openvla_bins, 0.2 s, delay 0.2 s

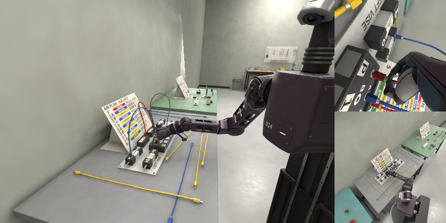R -68 157 987, -60 32 73, -71 19 -68, 0, tips 13 33 91, 15 46 92, 6 38 52, -8 36 46, -19 36 43. Base. Camera 541, 2 -95 -31

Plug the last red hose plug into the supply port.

127 128 128 128 128 128 0 128 128 128 128 128 128 128 128 128 128 128 128 128 128 128 128 128 128
